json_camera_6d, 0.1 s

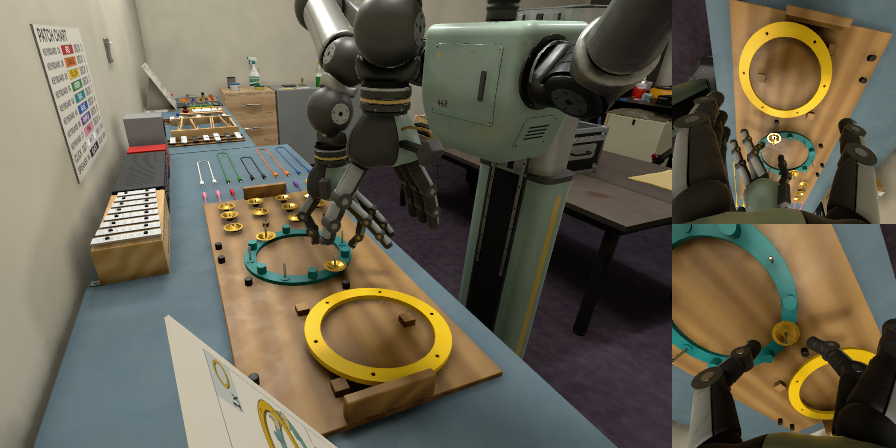R -3 27 736, 3 91 42, 97 8 -23, 53, tips 0 -36 145, 23 102 129, 0 34 146, -23 102 129. L 58 -2 528, 0 90 43, -90 19 -39, 126, tips 0 76 145, 23 -74 147, 0 -74 147, -23 -74 147. Base. Camera 1239, 0 -90 -43
{"right": {"position": [-0.003, 0.027, 0.736], "rotation": [0.246, -0.417, 0.875, 0.969, 0.079, -0.234], "gripper": 0.053, "thumb": [0.000, -0.036, 0.145], "index": [0.023, 0.102, 0.129], "middle": [0.000, 0.034, 0.146], "ring": [-0.023, 0.102, 0.129]}, "left": {"position": [0.058, -0.002, 0.528], "rotation": [0.433, 0.391, -0.812, -0.901, 0.188, -0.390], "gripper": 0.126, "thumb": [0.000, 0.076, 0.145], "index": [0.023, -0.074, 0.147], "middle": [0.000, -0.074, 0.147], "ring": [-0.023, -0.074, 0.147]}, "base": [0.000, 0.000, 0.000]}

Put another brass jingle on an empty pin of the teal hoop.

{"right": {"position": [-0.014, 0.014, 0.756], "rotation": [0.237, -0.419, 0.877, 0.971, 0.075, -0.227], "gripper": 0.054, "thumb": [0.000, -0.037, 0.145], "index": [0.023, 0.102, 0.130], "middle": [0.000, 0.034, 0.146], "ring": [-0.023, 0.102, 0.129]}, "left": {"position": [0.057, -0.002, 0.528], "rotation": [0.433, 0.390, -0.813, -0.901, 0.189, -0.390], "gripper": 0.126, "thumb": [0.000, 0.076, 0.145], "index": [0.023, -0.074, 0.147], "middle": [0.000, -0.074, 0.147], "ring": [-0.023, -0.074, 0.147]}, "base": [0.000, 0.000, 0.000]}
